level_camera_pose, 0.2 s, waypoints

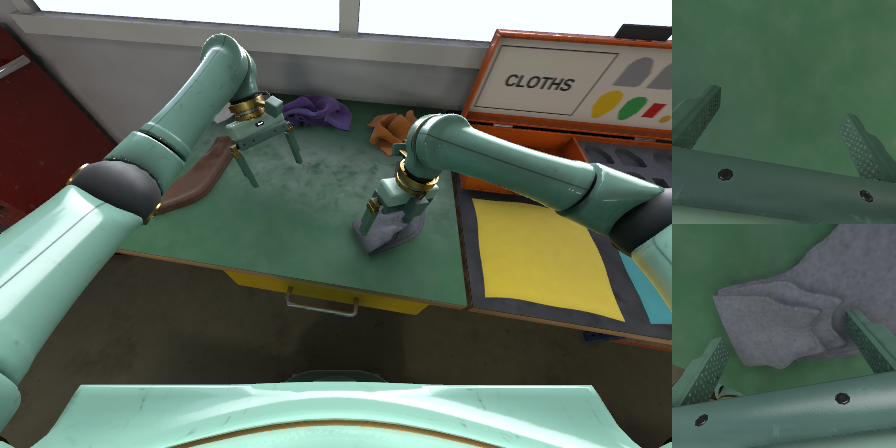R 111 448 289, -21 97 -9, 90 23 38, 106. L -137 404 409, 26 91 -33, -77 -1 -64, 109. Base. Head 0 57. Camera 1280, 0 84 54, 100 0 0
R528612322479597491590523538106 L466601352526591467423499436109 B500500500 E500500

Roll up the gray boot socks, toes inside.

R525612321479597491589523538107 L466601352526591468423499436109 E501500
